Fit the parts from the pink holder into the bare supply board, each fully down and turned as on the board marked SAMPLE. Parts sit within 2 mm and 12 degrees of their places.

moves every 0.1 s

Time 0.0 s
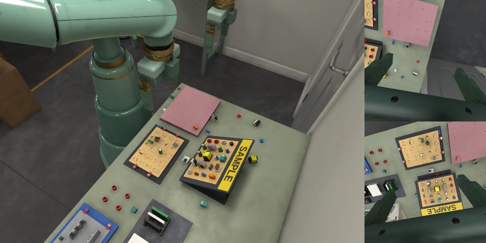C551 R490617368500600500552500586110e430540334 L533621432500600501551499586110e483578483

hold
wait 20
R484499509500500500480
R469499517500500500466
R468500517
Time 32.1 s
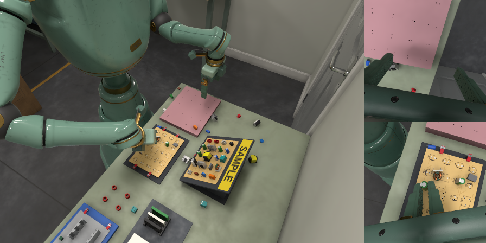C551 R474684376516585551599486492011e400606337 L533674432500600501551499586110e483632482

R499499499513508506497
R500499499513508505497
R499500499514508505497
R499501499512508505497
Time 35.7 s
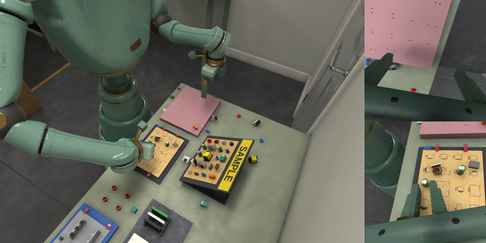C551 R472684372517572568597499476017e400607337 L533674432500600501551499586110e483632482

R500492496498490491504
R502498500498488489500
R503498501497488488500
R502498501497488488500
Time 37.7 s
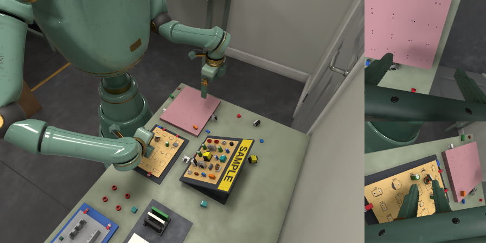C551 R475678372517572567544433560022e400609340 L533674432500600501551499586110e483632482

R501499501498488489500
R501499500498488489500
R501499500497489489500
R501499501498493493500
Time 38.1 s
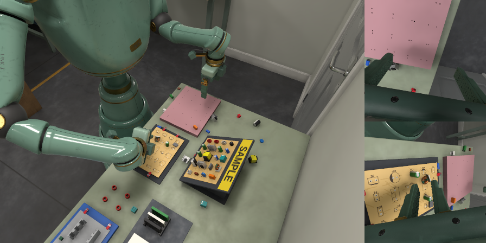C551 R476678372517572568520430569022e400610341 L533674432500600501551499586110e483632482

hold
hold
hold
R500500500499495495500
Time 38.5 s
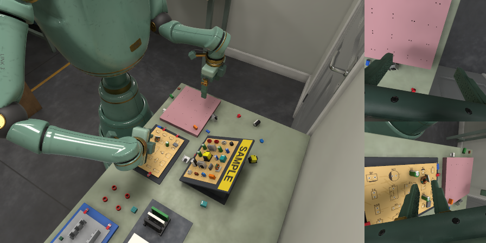C551 R476678373517571568516430570022e400611341 L533674432500600501551499586110e483632482

R501500500498489490500
R501500501497487489500
R501500500497488489500
R501500501498488488500
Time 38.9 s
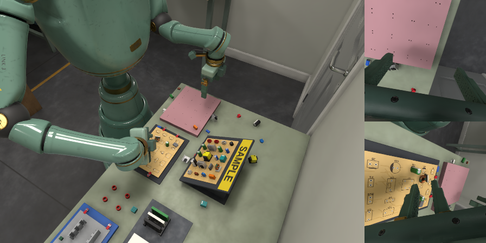C551 R476678373517571568490432573022e400612342 L533674432500600501551499586110e483632482

R502499501498487488500
R502499501497487488500
R502500500497487488500
R501500501498488489500
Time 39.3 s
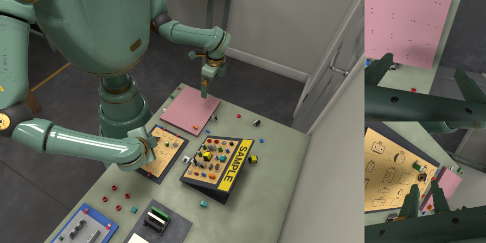C551 R477678373516571569464439571022e401613343 L533674432500600501551499586110e483632482

R502499500498488489500
R501500500497488488500
R501500501497487488500
R501500501497487488500
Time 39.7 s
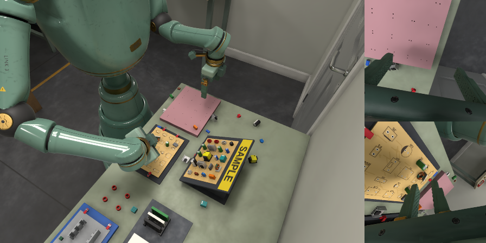C551 R477678373515571569441451564022e402614344 L533674432500600501551499586110e483632482

R501499500498488488500
R501499500498488489500
R501500501497488489500
R501500501497488488500
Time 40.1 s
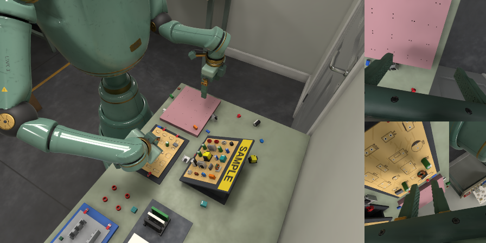C551 R477678373515571569422465553022e402615345 L533674432500600501551499586110e483632482

R501499501498487488500
R501499501498487489500
R502500501497488489500
R502500501497488488500
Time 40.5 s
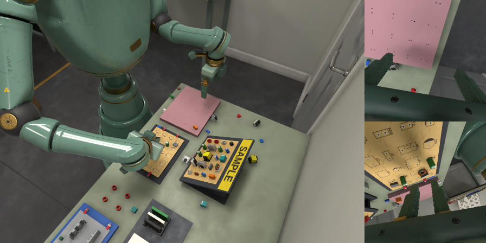C551 R478678373514571569409482537022e403616346 L533674432500600501551499586110e483632482

R501499501498487488500
R501499500498487489500
R502502501497489489500
R502512507498493493500
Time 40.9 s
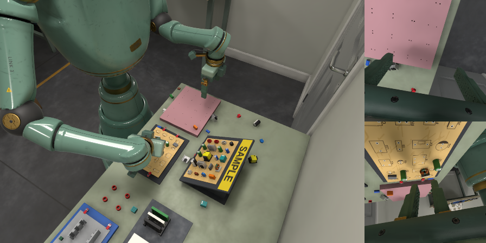C551 R479679374514571569402499521022e404617347 L533674432500600501551499586110e483632482

R502520513
R501515511
R500505504
hold
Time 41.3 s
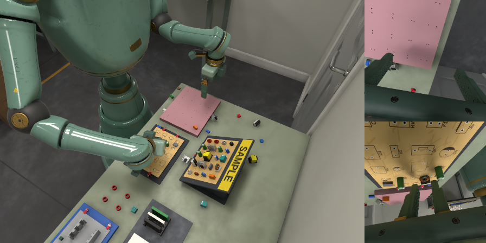C551 R479684377513571569402500520022e406620351 L533674432500600501551499586110e483632482

hold
hold
R501502502
R501504504
R501504505
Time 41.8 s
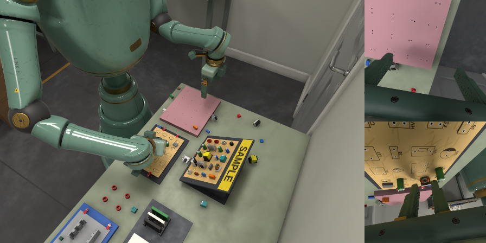C551 R479685378514571569402500520022e406620351 L533674432500600501551499586110e483632482

R501504506
R501504506
R501504505
R501505505
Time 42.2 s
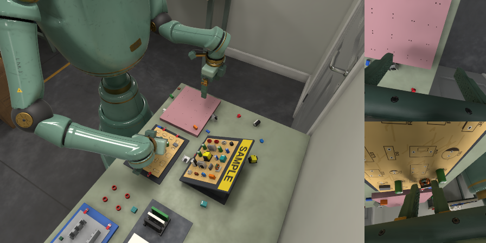C551 R480687380514571569402499520022e407621353 L533674432500600501551499586110e483632482

R501505505
R500503503
R500501501
hold
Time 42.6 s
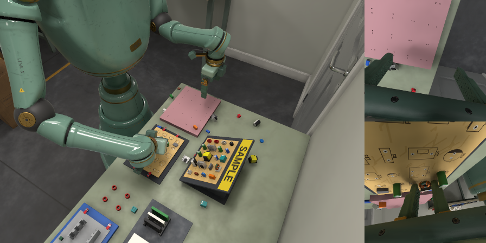C551 R480689381514571569402499520022e408622354 L533674432500600501551499586110e483632482

hold
R500500500500500500496
hold
R500499500500500500496
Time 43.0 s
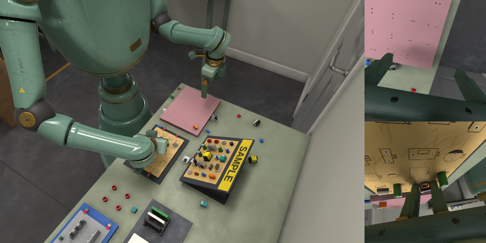C551 R480689381514571569402499520020e408622354 L533674432500600501551499586110e483632482

hold
hold
hold
R499488500
R499478500499500499500
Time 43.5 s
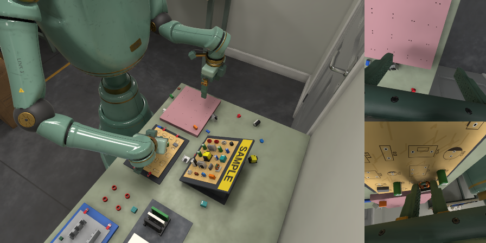C551 R480687381514571569402500520019e407621353 L533674432500600501551499586110e483632482

R500483497494497497500
R502494494489494495500
R503498493487493495500
R502499493487493494500
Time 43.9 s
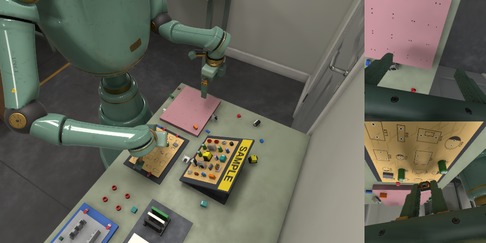C551 R481683379513579559401508512019e405619350 L533674432500600501551499586110e483632482

R502499493487493494500
R501499493486493494500e496500501
R501498493486493494500
R501499493486492494500
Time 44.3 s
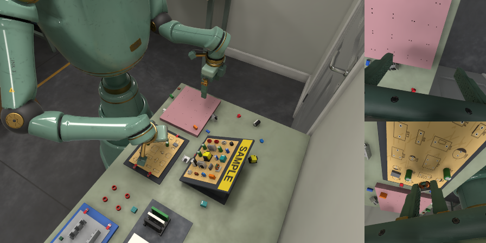C551 R481682376516589543402518499019e403619350 L533674432500600501551499586110e483632482

R502499493486492494500
R502499493487493494500
R502499493487493494500
R502499494486493493500
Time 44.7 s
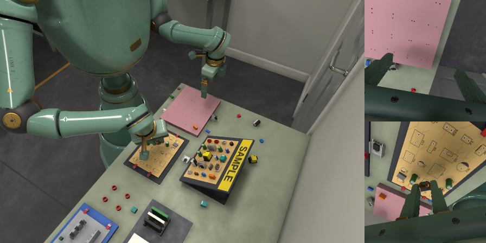C551 R482682372520594527405525483019e401619350 L533674432500600501551499586110e483632482

R502500494486493493500
R501500494486493494500
R501499493486493494500
R501499493487493494500
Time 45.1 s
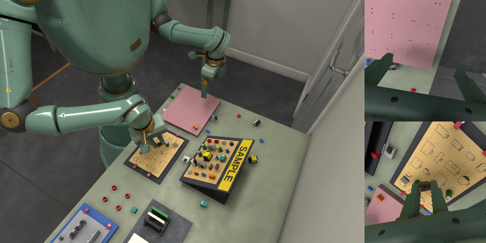C551 R483682369527596509410528467019e399619351 L533674432500600501551499586110e483632482

R501500493487493494500
R501500493486493494500
R502499494486493494500
R502499494487493494500e492502505
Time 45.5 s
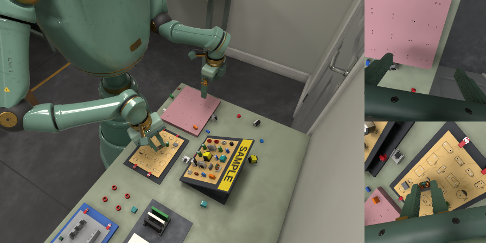C551 R484682366535593493417528452019e396619352 L533674432500600501551499586110e483632482

R501500493487492493500
R501500493486492493500
R501500494486493494500
R501499494486494494500
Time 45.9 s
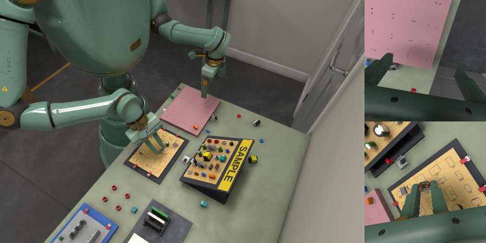C551 R484682363545586479426523437019e393619353 L533674432500600501551499586110e483632482

R500499494486493494500
R500500493486493494500
R501500493487493493500
R501500493487493493500
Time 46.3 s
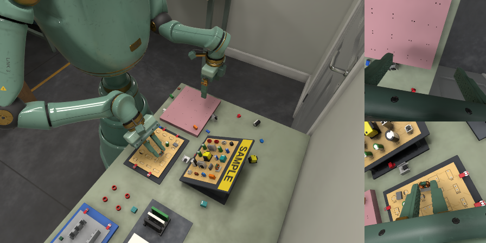C551 R485682360556576467435515426019e390619354 L533674432500600501551499586110e483632482

R501500493486492494500
R501499494486492494500
R501499493487493494500
R501502494488494494500
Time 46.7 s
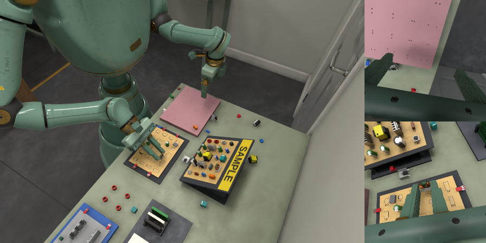C551 R485682357566563460445504416019e388619354 L533674432500600501551499586110e483632482

R500511497492496496500
R499519500
R499514500
hold
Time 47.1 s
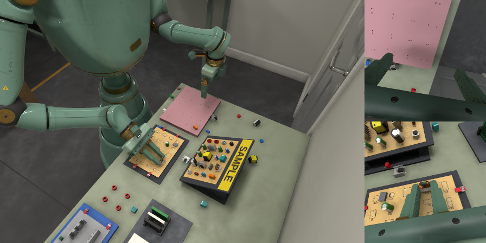C551 R485688356570557458448500414019e388621357 L533674432500600501551499586110e483632482

hold
hold
hold
R501500499
R502500499
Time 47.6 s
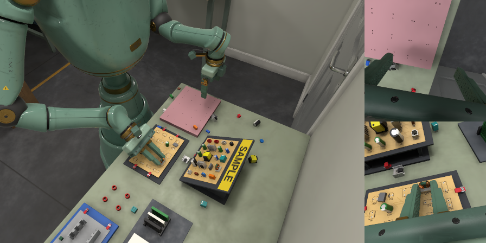C551 R486688355570558458448500414019e389621357 L533674432500600501551499586110e483632482

R502501500500500499500
hold
R500502500
R500502500
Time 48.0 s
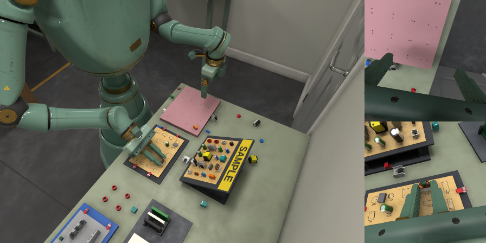C551 R486689356570557458448501414019e389621357 L533674432500600501551499586110e483632482

R500502500
R500502500
hold
R500501500
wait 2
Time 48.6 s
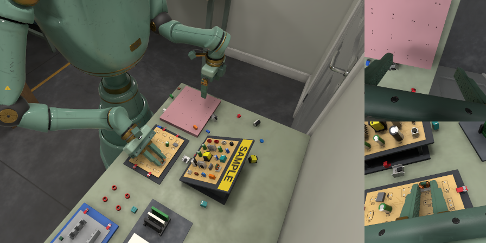C551 R486689356570557458448500414019e389621358 L533674432500600501551499586110e483632482

R500500500500500500515
R500500500500500500506
hold
hold
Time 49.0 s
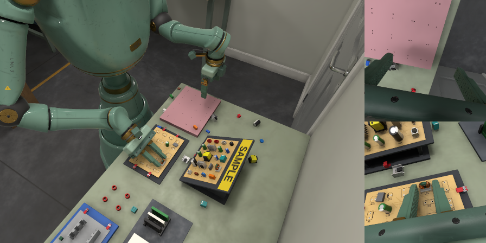C551 R486689355570557458448500414026e389621358 L533674432500600501551499586110e483632482

hold
R496494503
R493488505
R494486503
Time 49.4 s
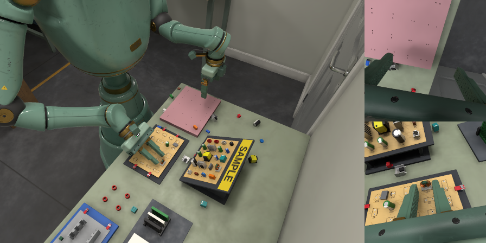C551 R484686357570557458448500414025e387620357 L533674432500600501551499586110e483632482

R496488502
R497490501
R498490501
R498492501
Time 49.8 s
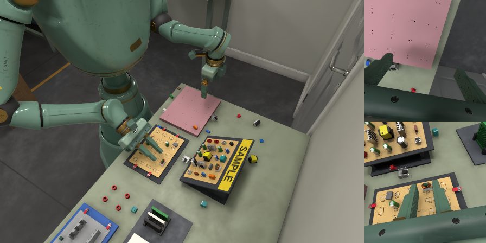C551 R483682357570557458448500414025e385619356 L533674432500600501551499586110e483632482

R498495500
hold
hold
hold
R502500502504506501500
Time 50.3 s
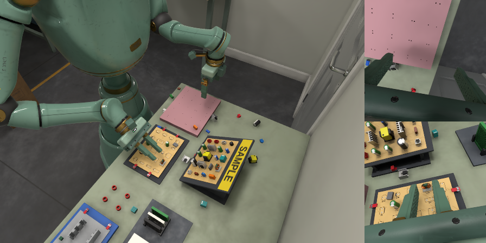C551 R483681357570557458448500414025e384618355 L533674432500600501551499586110e483632482

R503500504508512502500
R504500505510514502500
R503500505510514502500
R503500505509515502500
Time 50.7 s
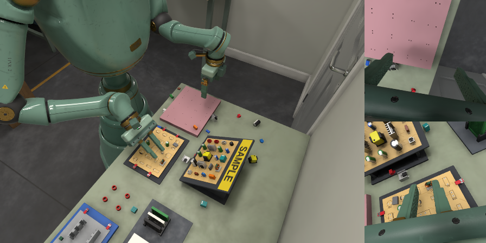C551 R484681359560565453433510427025e387623361 L533674432500600501551499586110e483632482

R503500505509515502500
R504499504510514502500
R504499504510514501500
R504500504509515501500
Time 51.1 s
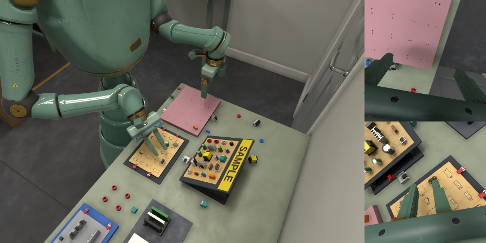C551 R486681361548573452418518445025e391628370 L533674432500600501551499586110e483632482

R503500504509515502500
R503499505510514502500
R504499505510514502500
R504499505509515502500
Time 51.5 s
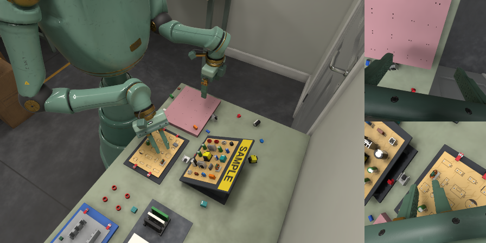C551 R487681363536581454408522468025e397632379 L533674432500600501551499586110e483632482

R505499505509515502500
R505499506509514502500
R504499505509513502500
R502499503506508501500e510501504
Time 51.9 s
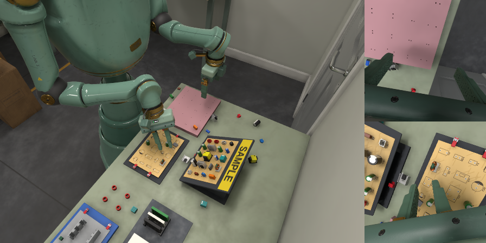C551 R489681366524588460403522491025e405634389 L533674432500600501551499586110e483632482

R501500501502503500500e503499487
R500500500501502500500e503498485
R501500502504507501500e508500499
R503500505508512501500
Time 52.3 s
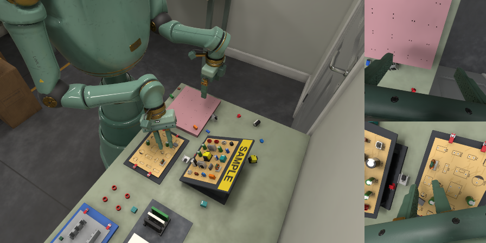C551 R490681366520590462402522499025e407634386 L533674432500600501551499586110e483632482

R504500507510514502500
R504499507510515502500
R504499506510515502500
R504499506509514502500
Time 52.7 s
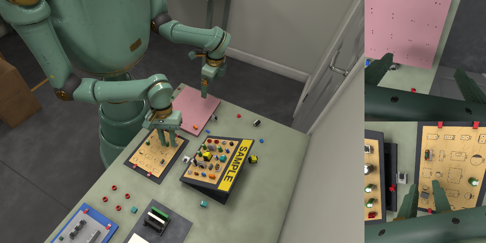C551 R492681369511596473405518524025e415634394 L533674432500600501551499586110e483632482

R504499507509514502500
R504499506508513501500e515498507
R502499503505507501500e506499492
Re499500484
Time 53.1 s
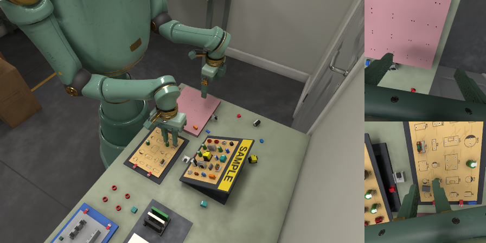C551 R493680372505598483410512542025e421634397 L533674432500600501551499586110e483632482

R501499501502502500503e500500487
R503499505505508501500e508499500
R505500507508512502496e514498510
R507503506508512501500
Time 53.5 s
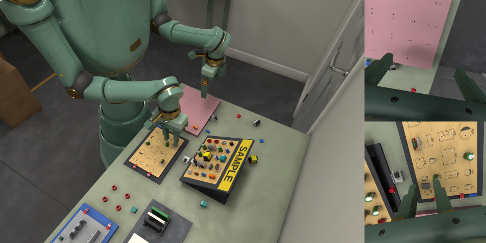C551 R495680373502599489415508552025e424633395 L533674432500600501551499586110e483632482

R507506505507511501500
R506507505507510501500e511497499
R505509504506508501500
R503514502503505500500
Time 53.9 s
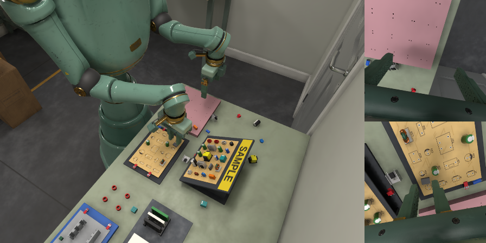C551 R497684375500600499423500564025e429632396 L533674432500600501551499586110e483632482

R501515501
R499508500
hold
hold
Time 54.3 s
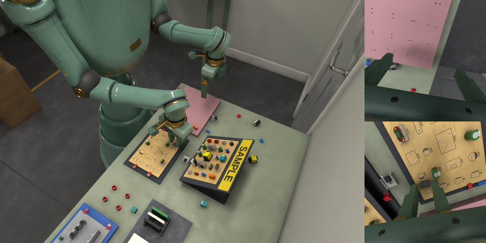C551 R498688376500600500424500565025e428632394 L533674432500600501551499586110e483632482

R500500500
R500501500500500500503
R500504500
R501507501500500500496
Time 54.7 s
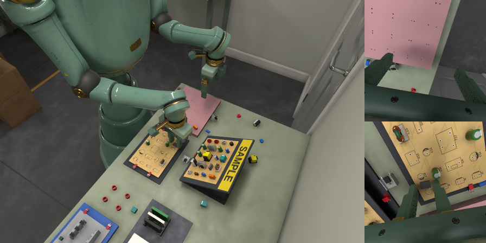C551 R498689376500600500424500566026e428632394 L533674432500600501551499586110e483632482

R501508501
R500505501
R499502501
hold
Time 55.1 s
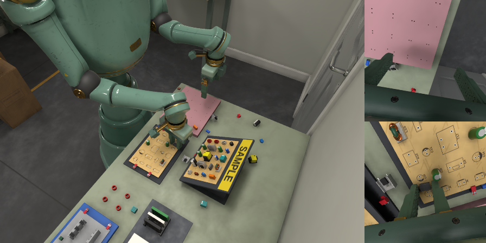C551 R498691376500600500424500566024e428632393 L533674432500600501551499586110e483632482

hold
R500500500
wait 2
R500500500500500500497
hold
R500500500500500500497
R500500500500500500497
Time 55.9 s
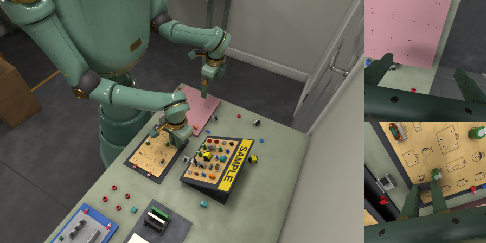C551 R498691376500600500424500566020e428632393 L533674432500600501551499586110e483632482

hold
R500500500500500500497
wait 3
R500500500500500500497
hold
hold
R500487500
